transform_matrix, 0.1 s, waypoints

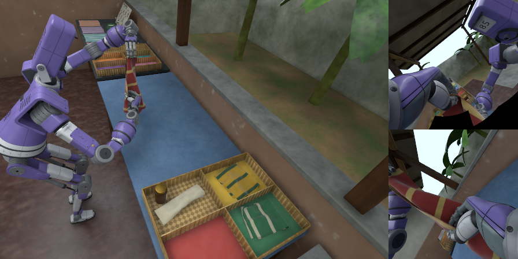R 495 66 236, -38 91 14, 92 39 0, 12, tips 15 34 123, 21 59 125, 4 63 125, -12 60 122. L 532 84 472, -14 -54 -83, 21 80 -56, 0, tips 15 -43 122, 21 -57 125, 4 -55 124, -13 -51 122. Base. Camera 279 -1167 1025, 39 64 -66, 89 -44 11
right matrix: 0.057 0.922 -0.382 0.495 -0.125 0.386 0.914 0.066 0.991 -0.004 0.137 0.236; gripper: 0.012; thumb: 0.015 0.034 0.123; index: 0.021 0.059 0.125; middle: 0.004 0.063 0.125; ring: -0.012 0.060 0.122
left matrix: -0.967 0.213 -0.142 0.532 0.256 0.802 -0.539 0.084 -0.001 -0.558 -0.830 0.472; gripper: 0.000; thumb: 0.015 -0.043 0.122; index: 0.021 -0.057 0.125; middle: 0.004 -0.055 0.124; ring: -0.013 -0.051 0.122
base: 0.000 0.000 0.000

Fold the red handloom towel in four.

right matrix: 0.059 0.910 -0.409 0.497 -0.123 0.414 0.902 0.067 0.991 -0.003 0.136 0.236; gripper: 0.010; thumb: 0.015 0.033 0.124; index: 0.021 0.058 0.125; middle: 0.004 0.061 0.125; ring: -0.013 0.058 0.122
left matrix: -0.967 0.210 -0.141 0.531 0.253 0.801 -0.543 0.083 -0.001 -0.561 -0.828 0.473; thumb: 0.016 -0.053 0.118; index: 0.020 -0.047 0.122; middle: 0.004 -0.052 0.123
